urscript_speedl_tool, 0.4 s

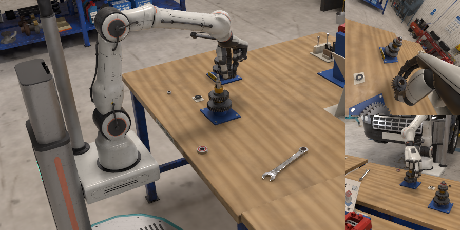R 157 850 1797, 2 100 0, 42 -1 91, 53, tips 21 28 177, 35 103 178, 9 103 178, -14 60 80, -31 59 72. Base. Camera 998, -5 50 86, 100 10 0

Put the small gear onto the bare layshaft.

speedl(in_tool([0.012, -0.173, -0.169, -0.01, -0.01, -0.80]), a=5)
rq_move(183)
set_thumb([0.000, 0.000, 0.000])
set_index([0.000, 0.000, 0.000])
set_middle([0.000, 0.000, 0.000])
set_ring([0.000, 0.000, 0.000])
set_little([0.000, 0.000, 0.000])
set_base([0.000, 0.000, 0.000])
